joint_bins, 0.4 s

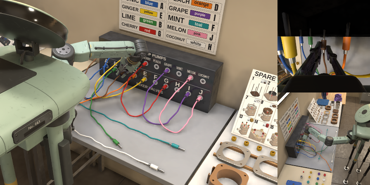R joints -43 110 98 83 -75 -95 -34, 858 149 87, 23 55 -80, 0 -83 -56, 15. Torso joints 617. Base. Camera -423 -712 923, 73 43 -52, 53 -85 4

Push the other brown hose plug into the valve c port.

133 126 129 118 130 129 133 0 128 128 128 128
